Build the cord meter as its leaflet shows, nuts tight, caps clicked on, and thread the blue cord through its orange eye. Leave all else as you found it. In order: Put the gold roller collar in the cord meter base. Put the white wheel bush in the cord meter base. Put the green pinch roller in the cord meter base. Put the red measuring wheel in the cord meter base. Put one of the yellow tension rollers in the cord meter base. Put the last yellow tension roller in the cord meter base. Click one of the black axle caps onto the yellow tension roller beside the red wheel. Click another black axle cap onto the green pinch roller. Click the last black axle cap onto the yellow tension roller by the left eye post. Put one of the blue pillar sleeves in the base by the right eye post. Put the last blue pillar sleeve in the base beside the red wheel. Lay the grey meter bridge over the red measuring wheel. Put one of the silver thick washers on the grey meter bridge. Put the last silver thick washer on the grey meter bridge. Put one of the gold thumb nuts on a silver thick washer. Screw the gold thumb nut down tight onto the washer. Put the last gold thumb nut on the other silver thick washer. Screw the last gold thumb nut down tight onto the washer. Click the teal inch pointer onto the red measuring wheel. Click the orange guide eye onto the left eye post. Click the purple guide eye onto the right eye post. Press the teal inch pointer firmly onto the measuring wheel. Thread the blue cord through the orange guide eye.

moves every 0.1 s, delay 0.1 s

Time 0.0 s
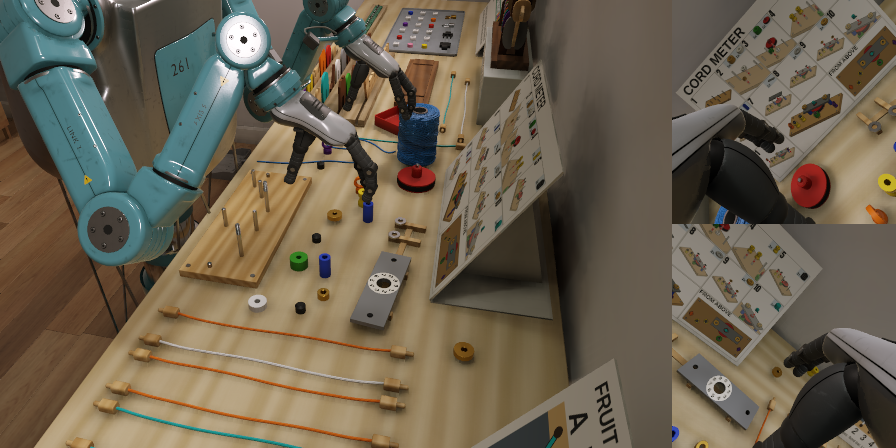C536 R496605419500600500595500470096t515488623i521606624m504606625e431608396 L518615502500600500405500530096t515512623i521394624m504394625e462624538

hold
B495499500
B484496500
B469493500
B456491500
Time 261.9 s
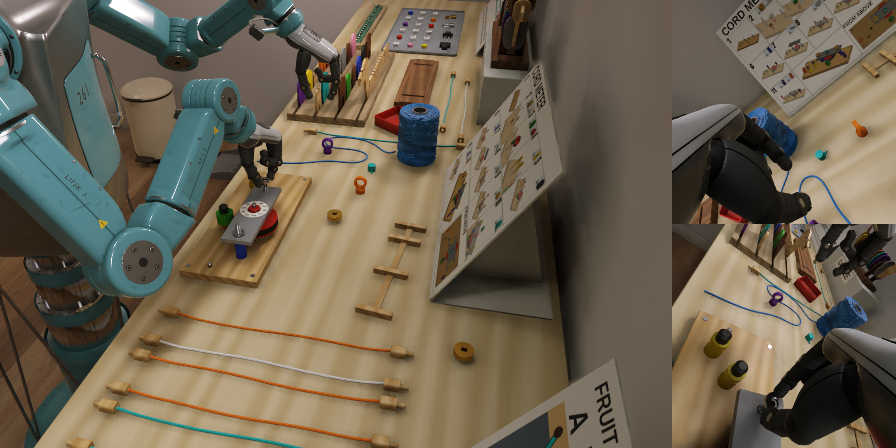C536 R464637475500600500563500578006t516533624i516563625m507545563e429620394 L489617526500600500401500511017t515475624i515431626m507456574e409603560

R500503500
hold
R500502500
R500502500
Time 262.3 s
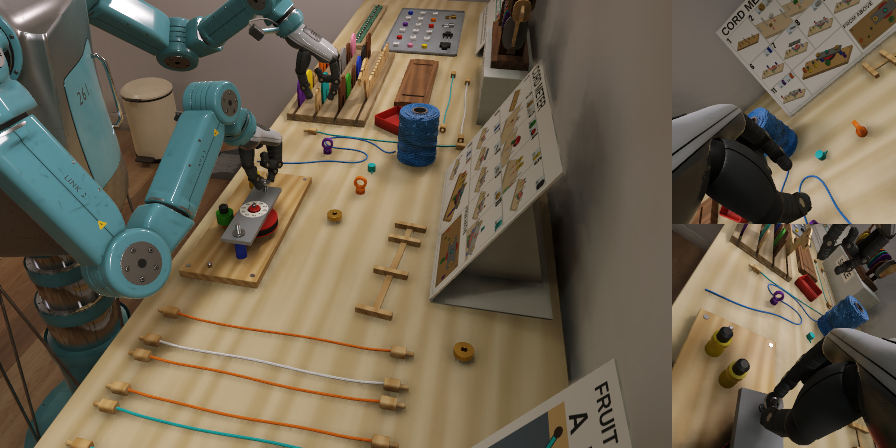C536 R464638475500600500563500578006t516533624i516563625m507545563e428621393 L489617526500600500401500511017t515475624i515431626m507456574e409603560

R500502500
R500502500
R500502500
R500502500
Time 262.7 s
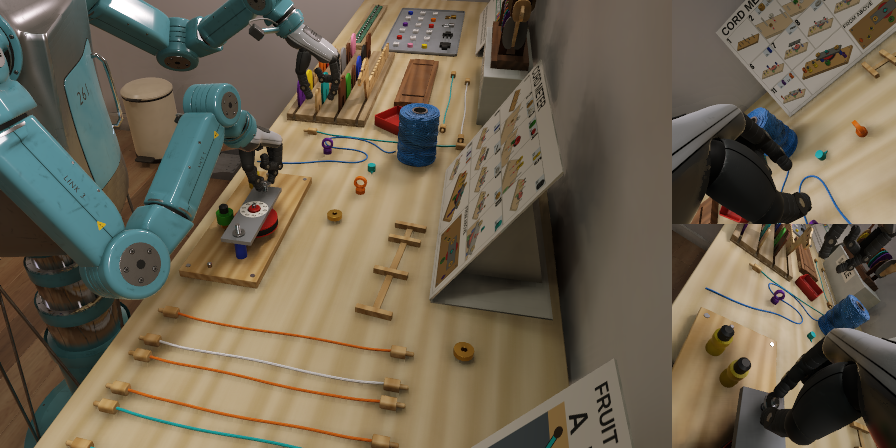C536 R464639475500600500563500578006t516533624i516563625m507545563e428621393 L489617526500600500401500511017t515475624i515431626m507456574e409603560

R500502500
R500502500
R500503500
R500503500
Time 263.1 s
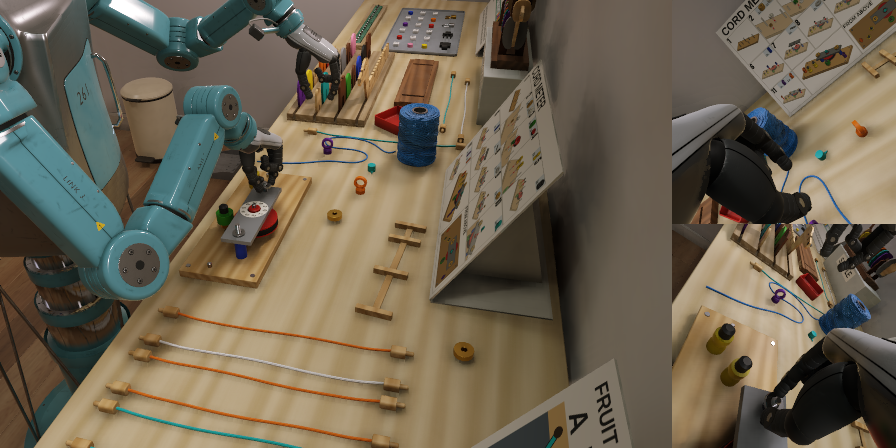C536 R464640475500600500563500578006t516533624i516563625m507545563e428621393 L489617526500600500401500511017t515475624i515431626m507456574e409603560

R500503500
hold
hold
hold
Rt500505499i500494499
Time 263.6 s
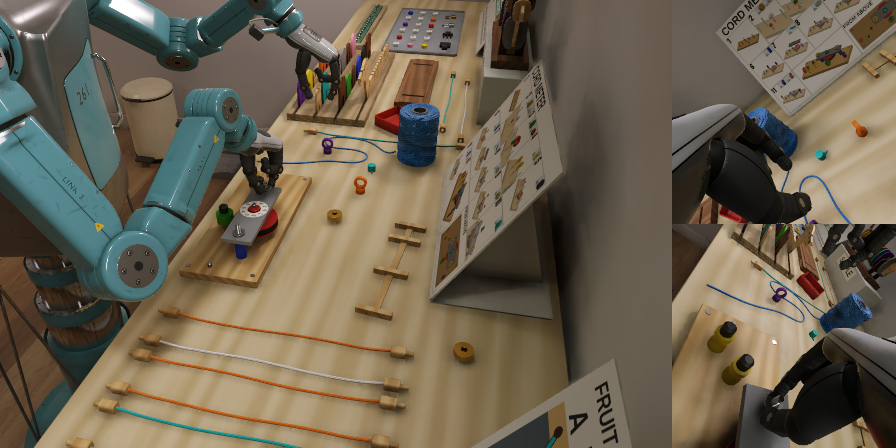C536 R464641475501600500563500578006t516533624i516563625m507545563e427621393 L489617526500600500401500511017t515475624i515431626m507456574e409603560

Rt500499500i500499500
Ri500501500
R500501500t500499500i500502500
Rt500499500i500502500
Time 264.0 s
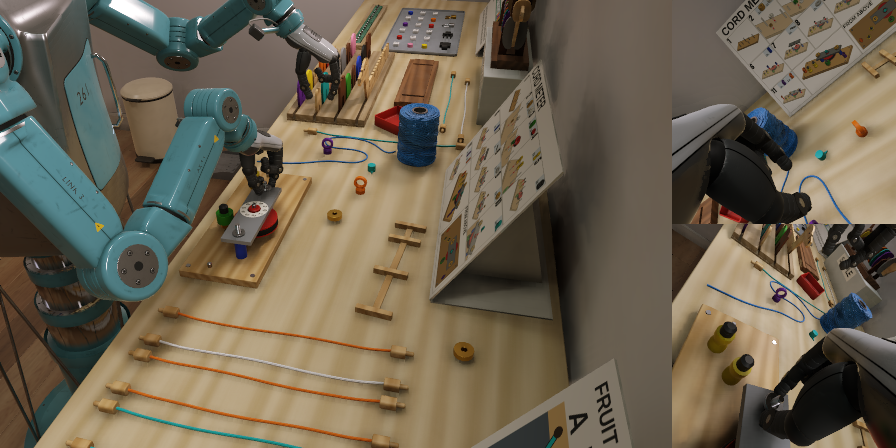C536 R464641475500600500563500578009t516531624i516564625m507545563e427621393 L489617526500600500401500511017t515475624i515431626m507456574e409603560

Rt500498500i500502500
hold
hold
R500500500t500494500i500503500m500499502
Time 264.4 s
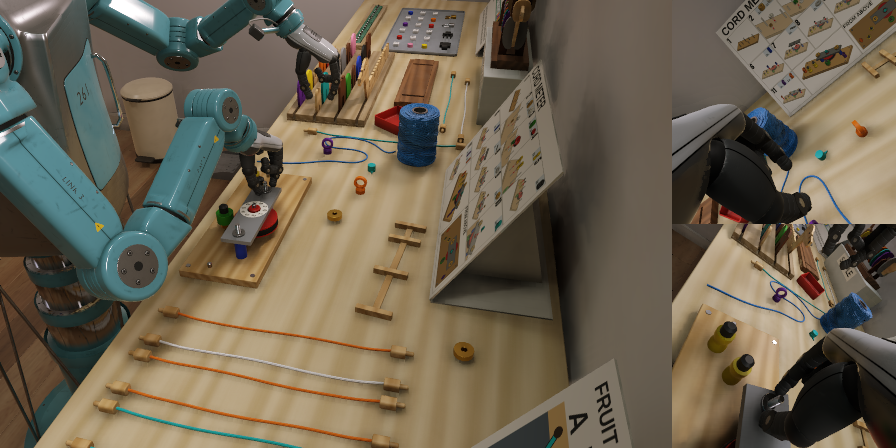C536 R464641475500600500563500578011t516530624i516567625m507545563e427621393 L489617526500600500401500511017t515475624i515431626m507456574e409603560

Rt500492500i500504500m500499505
Rt499492500m500498507
Rt499494500i499501500m500499507
Rt499498500m499500506
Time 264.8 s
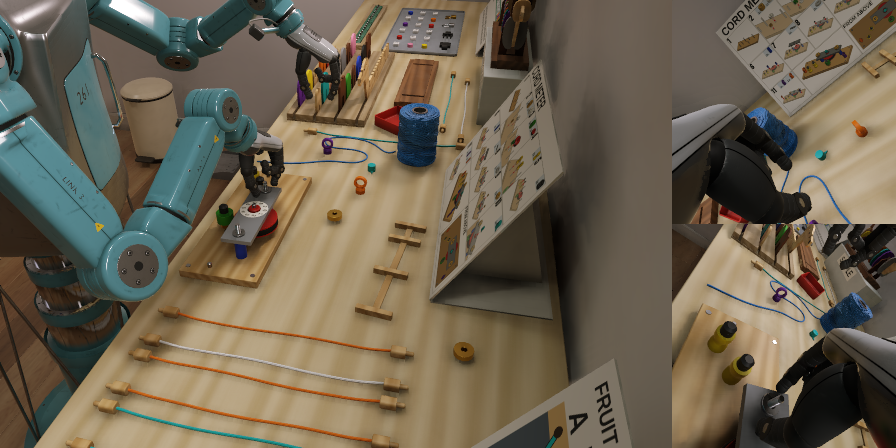C536 R464641475500600500563500578019t516523624i516570625m507543569e427621393 L489617526500600500401500511017t515475624i515431626m507456574e409603560

Rt500501500
Rt500503500
R500497500m500500501
R500492500
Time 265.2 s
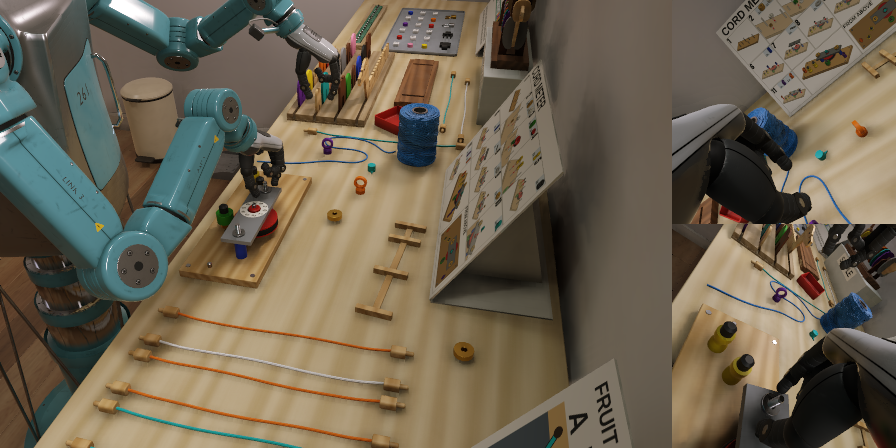C536 R464641475500600500563500578019t515523624i515570625m506543573e427621393 L489617526500600500401500511017t515475624i515431626m507456574e409603560

R501486500
R503482500
R510483499t500498500i500502500
R520490498
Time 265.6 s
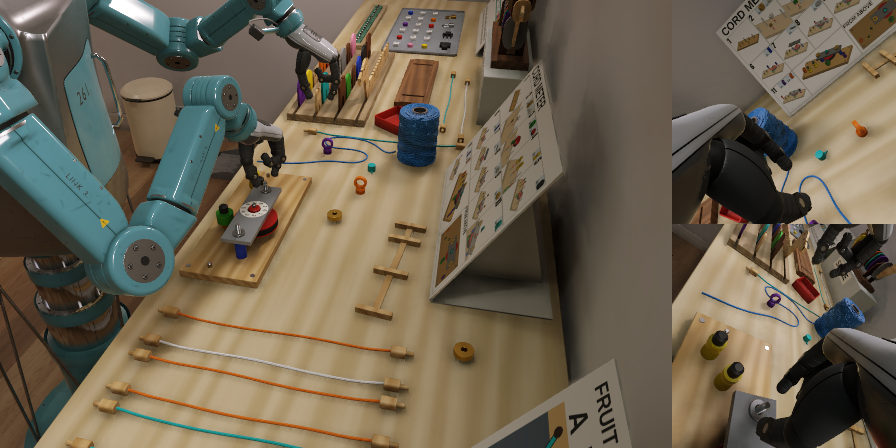C536 R465635475501600500563499578018t515524624i515570625m506543574e430620394 L489617526500600500401500511017t515475624i515431626m507456574e409603560

R528496498t500497500i500502500
R532500498
R532504498
R531508499
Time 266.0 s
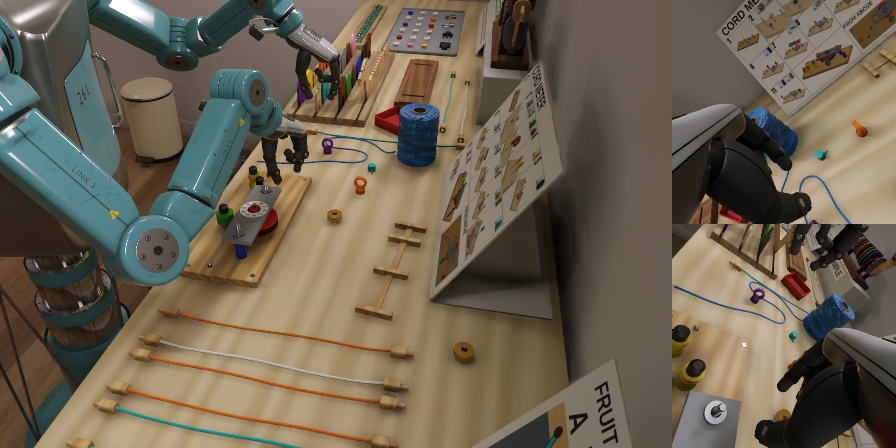C536 R477633474500600500563500578022t515521624i515573625m506543574e435617395 L489617526500600500401500511017t515475624i515431626m507456574e409603560

R529512499
R528515500
R527517500
R525518501
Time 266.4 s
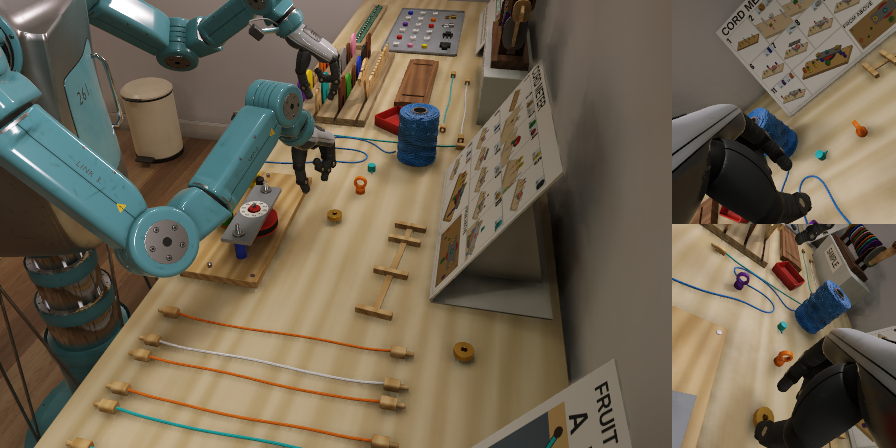C536 R490639474500600500563500578022t515521624i515573625m506543574e439614397 L489617526500600500401500511017t515475624i515431626m507456574e409603560

R520519500
R512519499
R505518499
R501514500
